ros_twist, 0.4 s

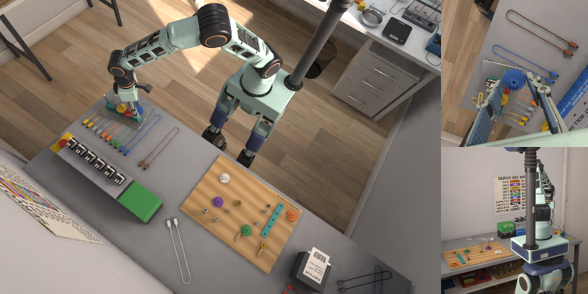R 425 -361 169, -1 1 -100, 76 65 0, 50. Base. Camera 781 187 1173, -39 -14 -91, -56 82 11

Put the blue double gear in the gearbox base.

twist: {linear: {x: 0.017, y: -0.251, z: -0.002}, angular: {x: 0.00, y: -0.01, z: 0.05}}
gripper: {position: 0.044}
cmd_vel: {linear: {x: 0.000, y: 0.000}, angular: {z: 0.000}}
